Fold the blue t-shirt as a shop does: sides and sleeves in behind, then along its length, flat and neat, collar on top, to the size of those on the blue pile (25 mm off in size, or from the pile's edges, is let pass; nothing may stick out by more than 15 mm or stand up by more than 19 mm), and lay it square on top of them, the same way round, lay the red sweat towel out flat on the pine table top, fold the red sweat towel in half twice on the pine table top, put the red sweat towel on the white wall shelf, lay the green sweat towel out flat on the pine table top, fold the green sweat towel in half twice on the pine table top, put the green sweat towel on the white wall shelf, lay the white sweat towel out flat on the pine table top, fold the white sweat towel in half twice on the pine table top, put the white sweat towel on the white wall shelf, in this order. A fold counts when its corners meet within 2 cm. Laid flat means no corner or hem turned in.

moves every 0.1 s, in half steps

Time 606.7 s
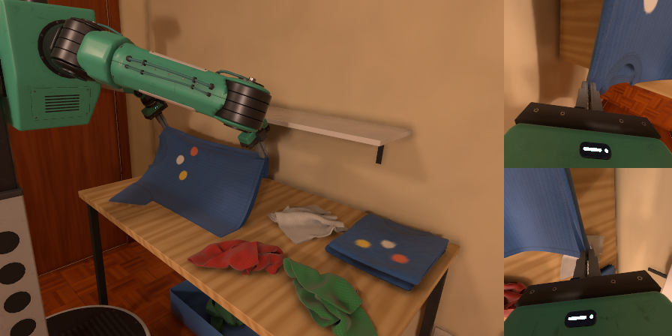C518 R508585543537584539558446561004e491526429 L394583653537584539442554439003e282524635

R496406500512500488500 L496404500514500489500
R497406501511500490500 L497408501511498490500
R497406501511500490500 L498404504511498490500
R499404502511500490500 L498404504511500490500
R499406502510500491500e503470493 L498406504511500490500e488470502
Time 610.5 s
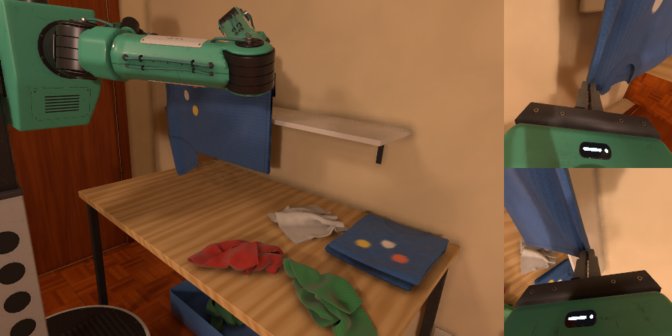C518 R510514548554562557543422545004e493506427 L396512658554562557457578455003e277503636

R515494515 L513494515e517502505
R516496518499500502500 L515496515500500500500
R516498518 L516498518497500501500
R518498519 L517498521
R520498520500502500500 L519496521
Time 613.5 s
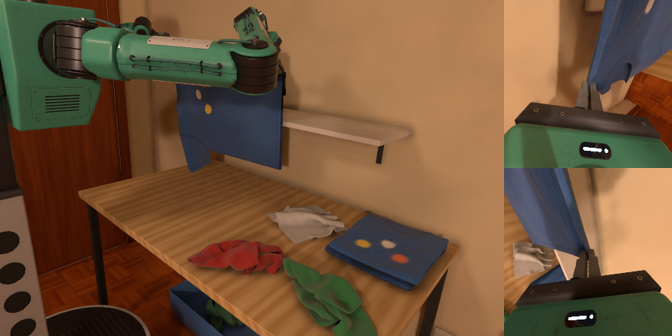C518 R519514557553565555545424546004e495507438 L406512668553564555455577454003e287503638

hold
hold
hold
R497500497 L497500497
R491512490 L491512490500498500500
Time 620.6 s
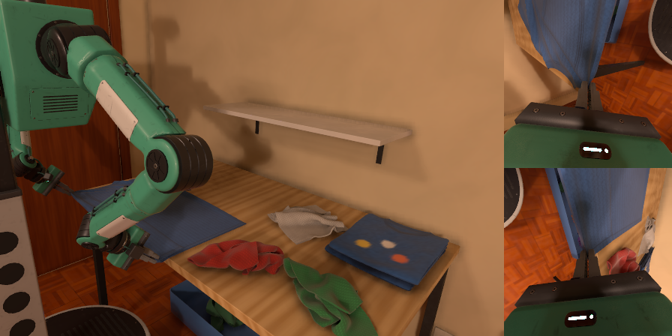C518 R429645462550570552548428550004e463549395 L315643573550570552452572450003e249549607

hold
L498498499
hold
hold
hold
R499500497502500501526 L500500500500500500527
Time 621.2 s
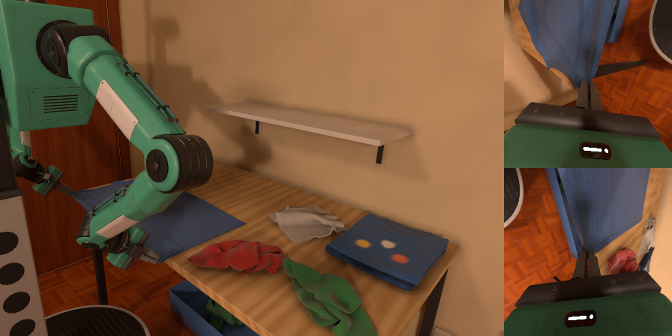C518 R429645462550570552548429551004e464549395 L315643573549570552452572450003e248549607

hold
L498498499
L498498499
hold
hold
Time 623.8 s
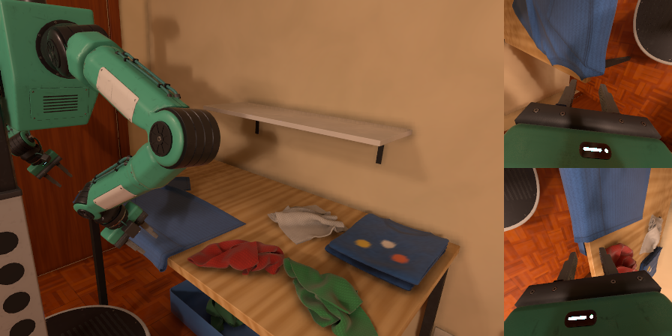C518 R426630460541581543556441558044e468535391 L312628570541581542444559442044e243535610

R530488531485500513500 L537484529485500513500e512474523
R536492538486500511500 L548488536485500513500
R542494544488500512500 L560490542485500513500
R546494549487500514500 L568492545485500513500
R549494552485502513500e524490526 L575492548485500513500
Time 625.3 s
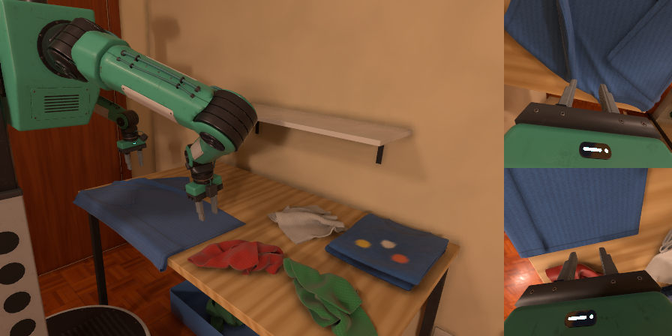C518 R464628500509599510569486572044e483532414 L373624607507599508431510428044e285539631

R540508539494500504500 L581510540497500503500e578512510
R540512539496500505500 L579514539497498503500e580510507
R538514538495500507500 L578516536497498503500
R538514538493500506500 L578518536496500505500
R538516538493500506500 L577520538496500505500
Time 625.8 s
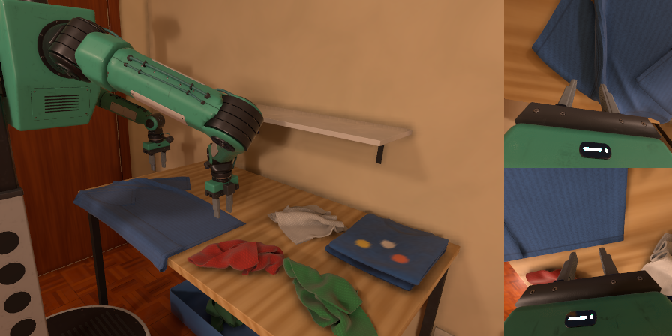C518 R475632511504600504569495572044e487536425 L395628618503600503431504428044e307543632

R536520538496500505500 L572522540497500503500
R537522536496500505500 L569526541497500503500
R537526536497500503500 L564532543
R537532536 L560536543500500500500
R529532528 L546534535
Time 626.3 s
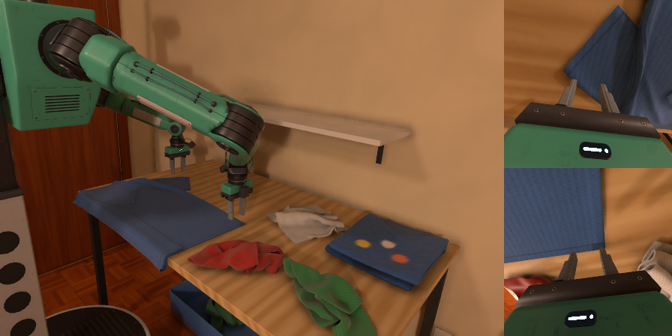C518 R486639521500600500569500573044e487541437 L414637629499600499431499428044e327548627

R519524517 L531528524
R509512508 L511516514
hold
hold
hold
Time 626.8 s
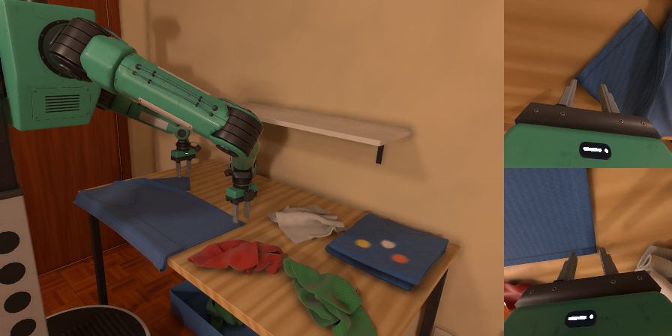C518 R489643523500600500569500572044e487543440 L419641633500600500431500428044e333550624

hold
hold
R495502498 L502502496
R490506493 L504508495
R488512493 L506512496
R490516493 L506514496e521504492
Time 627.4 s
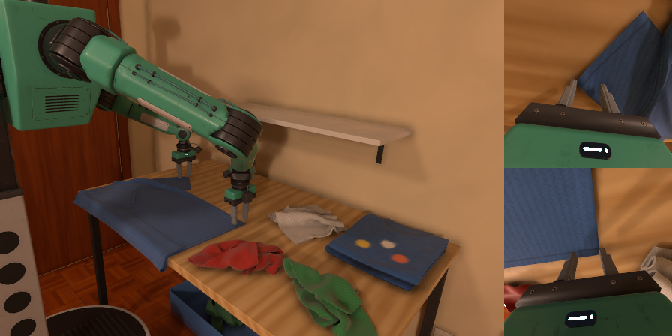C518 R488645523500600501569500572044e487544440 L420643632500600500431500428044e334551623

R493516497 L502516496
R496512498 L498512499
R498508499 L498508499
R498506499 L498506499
hold
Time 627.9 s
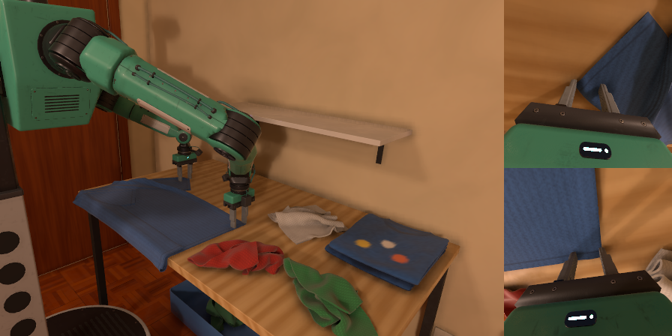C518 R487647522500600500569500572044e486545441 L420646632500600500431500428044e336552622

hold
R498506499500500500492 L498504499500500500492
hold
R498506499500500500492 L498506499500500500492
hold
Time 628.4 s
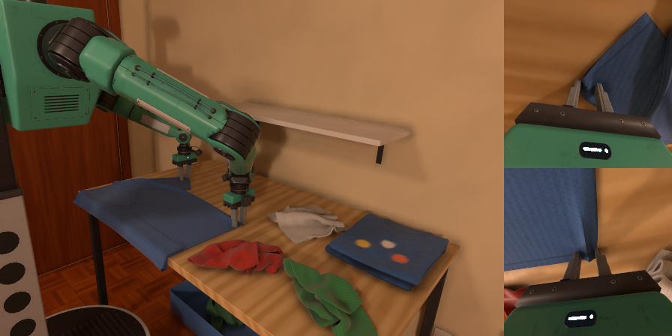C518 R487647522499600500569501572028e486546441 L420646632500600500431500428029e336552622

R500506500501500498492 L498504499500500500492
hold
R498506499500500500492 L498506499500500500492
hold
R500506500500500500494 L496504498500500500494
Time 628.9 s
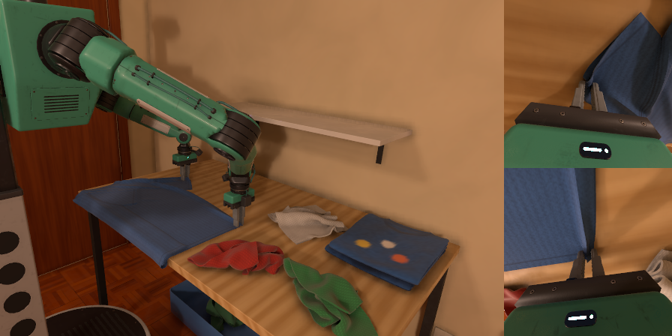C518 R487647522500600500569501572013e486546441 L420646632500600500431500428013e336552622

hold
R498506499501500498497 L498506499500500500497
hold
hold
hold
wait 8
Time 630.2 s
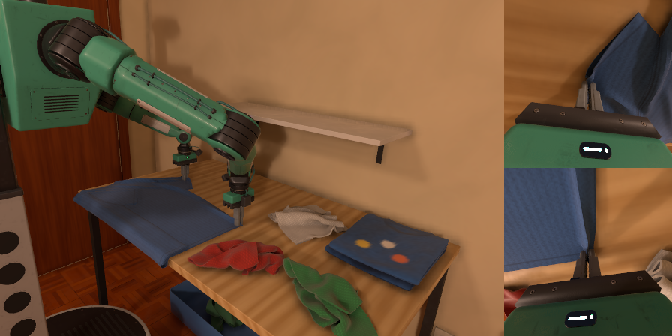C518 R487647522500600500569500573004e486546441 L420646632500600500431500428004e336552622

R502500501 L501500503
R505494504 L504494506
R509490508e505492513 L509490510
R510488513 L511488514
R513490516 L514490517
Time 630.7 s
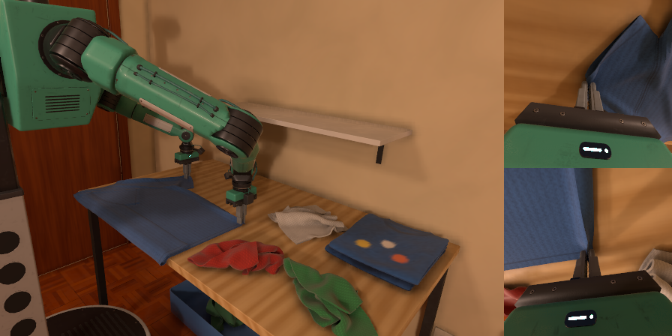C518 R489646525500600500569500573004e487544443 L423644635500600500431499428004e338551622

R514494517 L516494518
R516496518 L518496519
R518496519 L517496521
R519498521 L518498523
R519498521 L519498521
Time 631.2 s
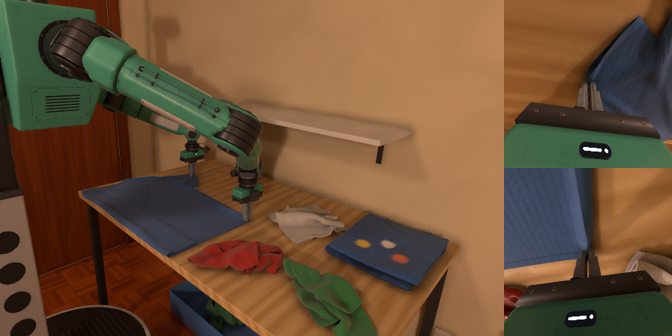C518 R495646530500600500569500572004e487545447 L428644640500600499431499428004e345551619

R516498518 L516498518
R511496514 L510498513503500499500
R506496507 L504498506
R499498502
hold
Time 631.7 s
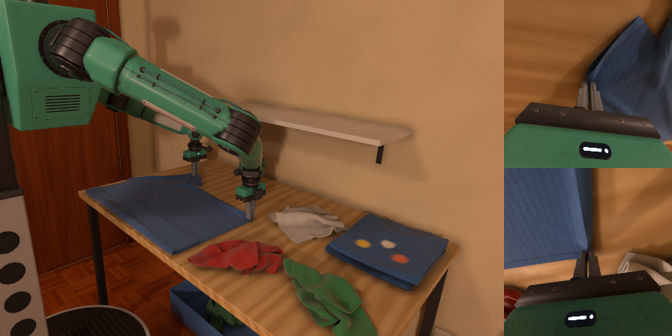C518 R497645533500600500569500573004e487545450 L431644643500600500431500428004e349551617

hold
R498498499
hold
L496498500
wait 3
R498492499 L496482498
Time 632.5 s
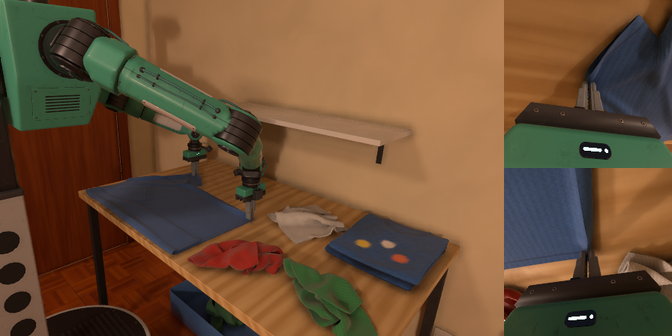C518 R497645533500600500569500573004e487546450 L430644643500600500431500428004e349551617

R498486499503500499500 L495462496501500498500
R497480497503500497500 L490442493503500497500e472472529
R494476493504500495500 L485430489504500495500e464466537
R494476493504500495500 L485428485502500495500
R492476492504500495500 L482430481502500496500
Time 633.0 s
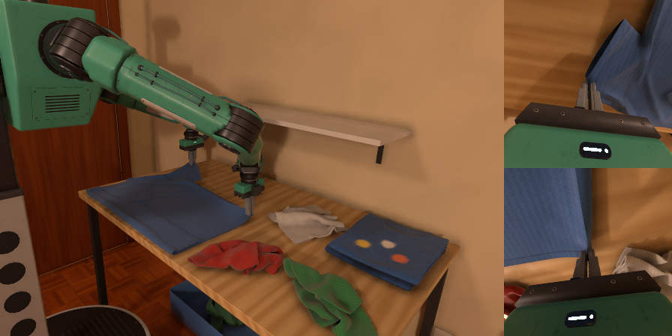C518 R496640532503600503569495572004e488543446 L428627640504600504431505428004e339544626

R492476492504502495500 L479432478504500495500
R491478492507500494500 L474432475507500494500
R490480489508500492500 L468436469508498492500
R487480485508500492500 L464440462508498492500
R485480485508500492500 L461446459507500494500e455476518
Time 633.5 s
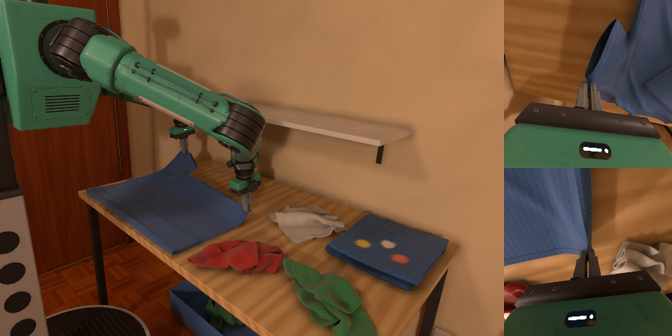C518 R494635529510599510568486572004e488540439 L420610632510599511432514428004e325537632

R485484485508500492500 L459452458507500494500e459478515
R485488485508500492500 L457462457505500493500e456484511
R485488485508500492500 L455468454505500493500
R483488484507500494500 L452470451507500494500
R481490483507500494500 L451474448508500492500
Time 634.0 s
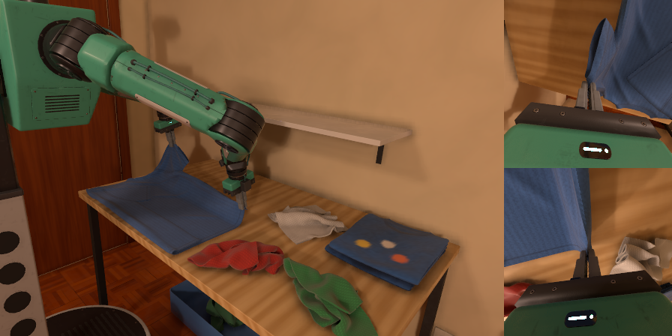C518 R490631525516597517567477570004e487538431 L408600620516597517433523429004e312532636

R482492481508500492500 L449478447508500492500
R482492481508500492500 L447482446507500494500
R482496481508500492500 L448486445507500494500
R481498483508500492500 L449494447507500494500
R483500484508500492500 L451502448507500494500
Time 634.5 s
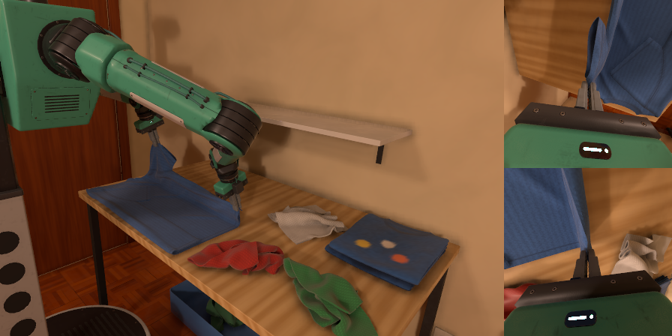C518 R485631520522595524565467568004e486537424 L394597605522595524435532431004e301533635

R482502481507500494500 L451510448508502492500
R482504481507500494500 L449516447508502492500e475516491
R482506481508500492500 L449520447507500494500e480520491
R484506482506500492500e495500487 L449526447507500494500e481526488
R483508484508500492500e496500489 L452530451508500492500
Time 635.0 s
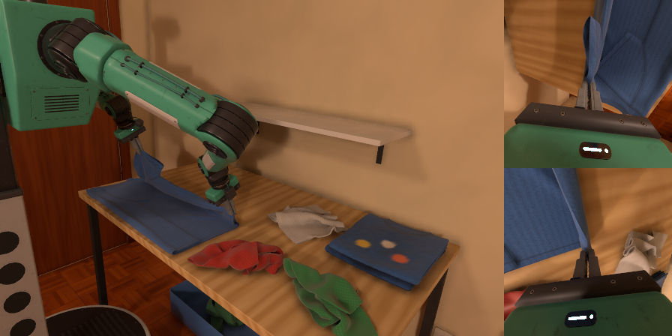C518 R481632515528591529563459566004e484538419 L381603591528591530437541434004e294539633

R484508487508500492500e492506488 L455530454508500492500
R484510487508500492500e490510487 L457534457508500492500
R487512485508500491500 L461542459508500492500
R487516485508500491500 L463548460508500492500
R489518486508500491500 L464554462510500491500
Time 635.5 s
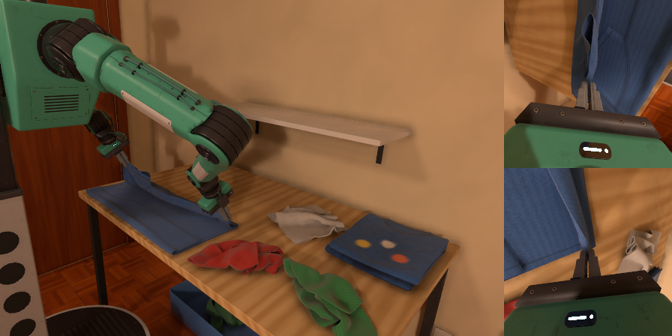C518 R477636512535586536560450562004e481540415 L370615580535587536440550437004e289549627

R490518489508500492500 L467560466510500491500
R491518492508500492500 L471562472508500492500
R492518492508498492500 L477562477508500492500e494532478
R492518492508498492500 L480566480508500492500e499532478
R493518495508500492500 L485566485507502494500e499532478
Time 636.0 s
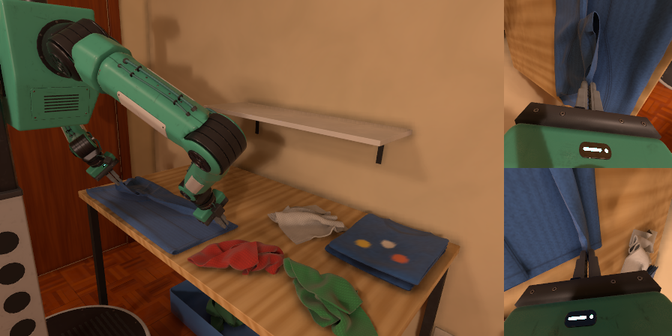C518 R475642509540581542556442559004e478544413 L364633573540581543444559442004e287560620

R495514498507500494500 L488556488504502495500e499526482
R496508498504500495500 L492538494504500495500e501516487
L495520496
R498500499 L498506499
hold
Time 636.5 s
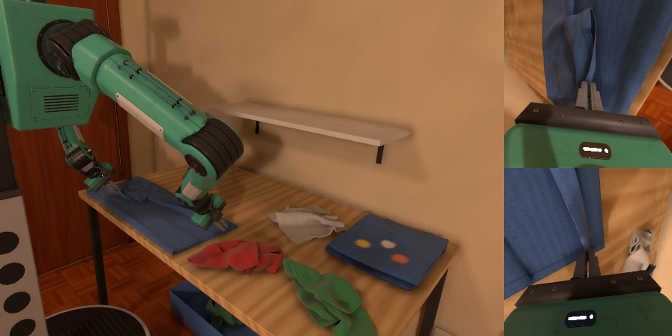C518 R475644509542579544554439557004e477546413 L363640572542579545445562443004e287564616

hold
hold
L500496500
R500496500499500502500 L506488507497500501500
R503494503 L513476515497500503500
R505490504497500503500 L524462526496500505500
